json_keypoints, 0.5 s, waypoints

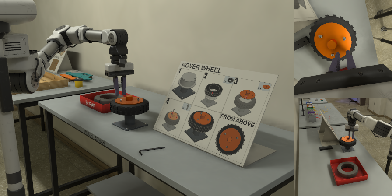R 567 -187 138, 1 0 -100, -96 28 -1, 19. Base. Camera -200 -1178 438, 66 71 -25, 73 -68 0
{"arm": {"points": [565.1, -186.9, 257.6, 585.6, -192.8, 137.9, 547.8, -181.9, 137.3]}, "base": [0.0, 0.0, 0.000]}

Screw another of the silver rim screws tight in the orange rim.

{"arm": {"points": [547.6, -202.2, 256.9, 560.9, -187.6, 136.9, 535.4, -217.6, 136.9]}, "base": [-0.2, 0.1, 0.000]}
